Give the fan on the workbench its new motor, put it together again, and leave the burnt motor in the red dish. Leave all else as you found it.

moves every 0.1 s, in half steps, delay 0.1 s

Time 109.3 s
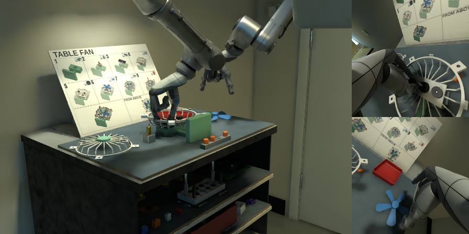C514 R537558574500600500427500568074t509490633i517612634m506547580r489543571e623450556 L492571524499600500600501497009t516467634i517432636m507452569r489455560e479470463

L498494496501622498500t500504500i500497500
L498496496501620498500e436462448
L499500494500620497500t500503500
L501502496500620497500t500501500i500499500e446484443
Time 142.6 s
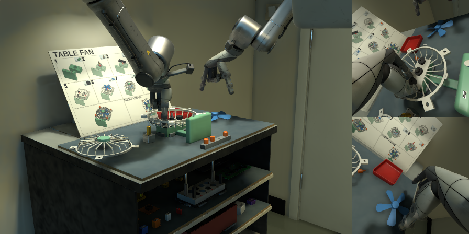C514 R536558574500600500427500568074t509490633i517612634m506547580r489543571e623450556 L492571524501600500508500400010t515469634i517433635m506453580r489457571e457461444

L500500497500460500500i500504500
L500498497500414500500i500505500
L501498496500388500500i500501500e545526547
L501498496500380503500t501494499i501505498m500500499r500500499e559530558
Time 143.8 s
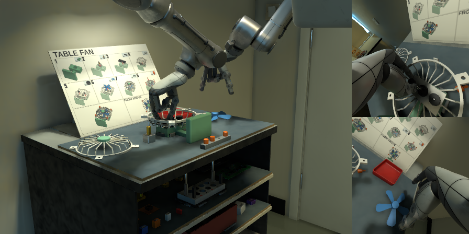C514 R536558574500600500427500568074t509490633i517612634m506547580r489543571e623449556 L491571524500600501596500527006t516467634i518437635m507453574r489457565e480477462

Lt501487496m500500497r500499497
Lt501488496m500500497r500499498
L501498496t501488496m500500497
Lt501488496m500499498r500498499
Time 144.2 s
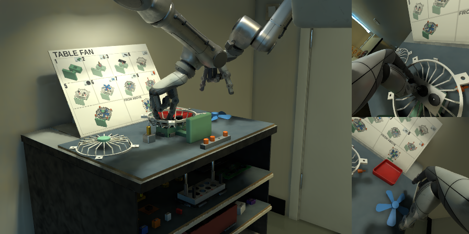C514 R536558574500600500427500568074t509490633i517612634m506547580r489543571e623449556 L491571524499600500596501527006t516466633i517436636m507453570r489455561e481477462

Lt501488497i503516494m500499498
Lt501487497
L500498497t501487497
Lt500487496
Lt500487496
Lt501487496
L501498496t500490497i501511496
L504498495t500497499i500504499
L506498495500508500500t500501500i500499500
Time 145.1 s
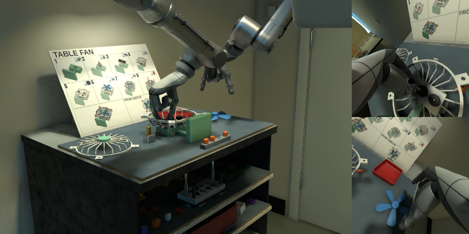C514 R536558574500600500427500568074t509490633i517612634m506547580r489543571e623449556 L491571524499600500596501527007t516467634i517437635m507452568r489453560e481477462

L505498496501550498500
L504498495501594498500t500501500e448464472
L501496496500616500500t500502500i500501499
L501494496500620500500t499503500i500499499e438448460
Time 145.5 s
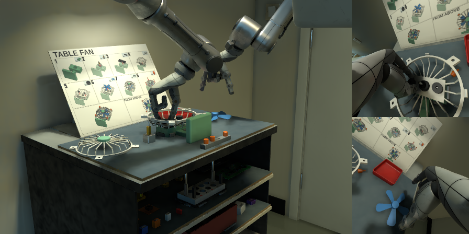C514 R537558574500600500427500568074t509490633i517612634m506547580r489543571e623449556 L492571524499600500598501482010t515469634i517434636m507452568r489453560e475473459

L502494497501622498500t499505500i500497499
L502496497500622497500i500497500e439462445
L501500496500622497500t500501500i500497500m500500502r500501502e446474446
L499502494501614496500t500499500i499497500m500501506r500502505
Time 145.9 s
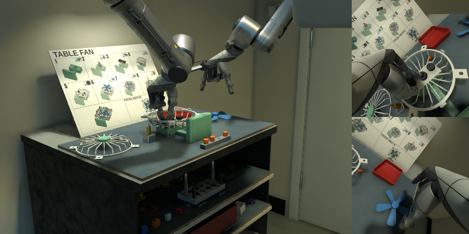C514 R537558574500600500427500568074t509490633i517612634m506547580r489543571e623449556 L493570525499600499548500412016t515473634i517432635m507452568r489453560e463463451

L499502492501572496500t500498500i499497500m500502508r500503507
L498500493501528498500t500498500m500501507r500502507
Lm500500505r500501505
Lm499499504r500500503
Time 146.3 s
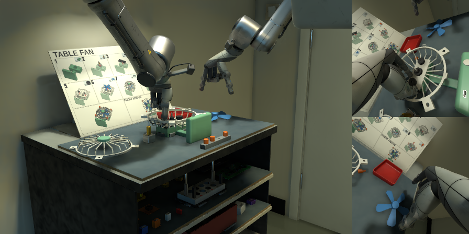C514 R536558574500600500427500568074t509490633i517612634m506547580r489543571e623450556 L492571524499600500507500400014t515471634i517428635m507453576r489457569e457461444

Lr500500502
L498498496501500498500t500499500m500500502
Lt501496500i500504500e502500501
L498498496501498498500m500500501
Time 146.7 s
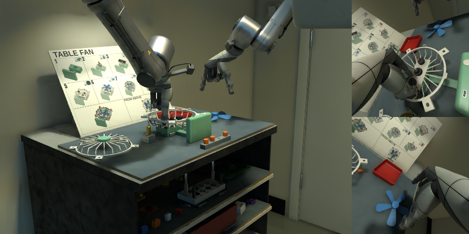C514 R537558574500600500427500568074t509490633i517612634m506547580r489543571e623450556 L492571524500600500507500400014t515471634i517428635m507453579r489457571e456462443

hold
Lt500502500i500504500
hold
L501498498500488500500i500504500
L501498498500446500500t500499500i500501500
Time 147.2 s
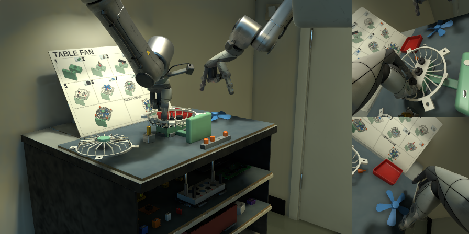C514 R537558574500600500427500568074t509490633i517612634m506547580r489543571e623450556 L492571524501600500508500400011t515471634i517433635m507453580r489457571e456462443

L501498498500404500500t501493499i501506498m500500499r500500499e535514540
L501498496499384502500t501486497i502511496m500500496r500500497e551524555
L501498496500380503500t501484496i502514495e562530560
L502498497499380504500t501485496i502512496m500500497r500500497
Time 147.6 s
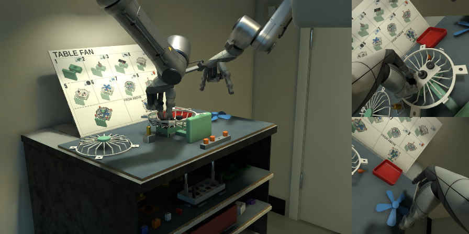C514 R536558574500600500427500568074t509490633i517612634m506547580r489543571e623449556 L492571524502600501562499422008t515469634i517436635m507453578r489457570e462465449

L502498497498380503500t501485496i502513496m500500497r500500497e572548553
L504498495499380502500t501485496m500500497r500500497
L504498495499390502500t501486496m500500497r500500497
L504498495496432502500t501486496i502514495m500500497r500499497e549530525
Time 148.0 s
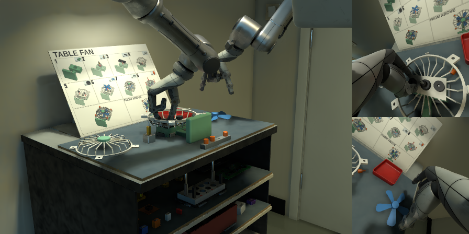C514 R536558574500600500427500568074t509490633i517612634m506547580r489543571e623449556 L492571524501600502600499498007t516467634i517436635m507453574r489457566e475474459

L504498495t501487496m500500497r500499497
Lt500487496m500500497r500499497
Lt500487496m500500497r500499498
Lt501488497i502513496
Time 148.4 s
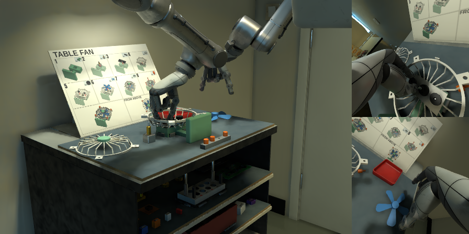C514 R536558574500600500427500568074t509490633i517612634m506547580r489543571e623449556 L492571524500600500596500528007t516467634i517436635m507452571r489456562e480477462

Lt500495499i501506498m500499500
L502498497500502500500t500501500i500499500m500500502r500501501
L501498498500536500500
L501498498501582498500t500501500e457466480
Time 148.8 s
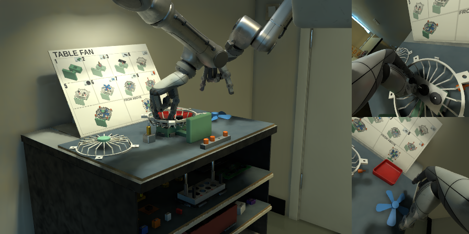C514 R537558574500600500427500568074t509490633i517612634m506547580r489543571e623449556 L492571524499600500597501524009t516467634i517433636m507452570r489455562e481477462

L500496497501612498500t500501500i500500499
L500494497501620498500t500502500i500500499e435452457
L500494497501620498500t500503500i500498500
L501496496501620498500e441462449
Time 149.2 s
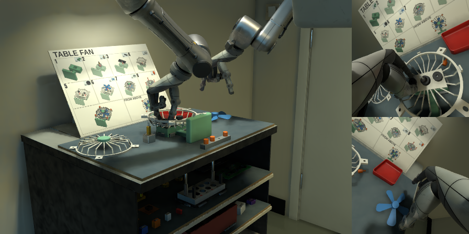C514 R536558574500600500427500568074t509490633i517612634m506547580r489543571e623449556 L492570524499600500585500447011t515469634i517433635m507452571r489456562e469468456

L501500496501622498500i500496500m500500502r500500504
L500502497500620497500t500499500i499497500r500501506e454482449
L498504493501586496500t500499500m500500502r500501506
L498500493501538496500m500500502r500500505
